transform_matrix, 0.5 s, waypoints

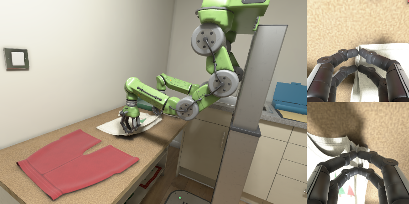R 416 -164 54, 0 1 -100, -100 1 0, 0, tips 18 -9 144, 18 6 143, -18 4 143, -18 -5 143. L 417 193 53, 0 0 -100, 100 -1 0, 0, tips 19 9 144, 18 -6 143, -18 -8 144, -18 7 143. Base. Camera -44 867 466, 43 -86 -28, -88 -47 10
right matrix: -0.007 -1.000 -0.004 0.416 -1.000 0.007 0.007 -0.164 -0.007 0.004 -1.000 0.054; gripper: 0.000; thumb: 0.018 -0.009 0.144; index: 0.018 0.006 0.143; middle: -0.018 0.004 0.143; ring: -0.018 -0.005 0.143
left matrix: 0.006 1.000 -0.001 0.417 1.000 -0.006 0.001 0.193 0.001 -0.001 -1.000 0.053; gripper: 0.000; thumb: 0.019 0.009 0.144; index: 0.018 -0.006 0.143; middle: -0.018 -0.008 0.144; ring: -0.018 0.007 0.143
base: 0.000 0.000 0.000

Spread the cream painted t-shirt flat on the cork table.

right matrix: -0.007 -1.000 -0.002 0.407 -1.000 0.007 0.008 -0.163 -0.008 0.002 -1.000 0.030; thumb: 0.018 0.015 0.130; index: 0.018 -0.025 0.121; middle: -0.018 -0.025 0.122; ring: -0.018 0.025 0.121
left matrix: 0.006 1.000 0.001 0.408 1.000 -0.006 0.001 0.193 0.001 0.001 -1.000 0.028; thumb: 0.018 -0.014 0.130; index: 0.018 0.024 0.122; middle: -0.018 0.025 0.121; ring: -0.018 -0.024 0.121
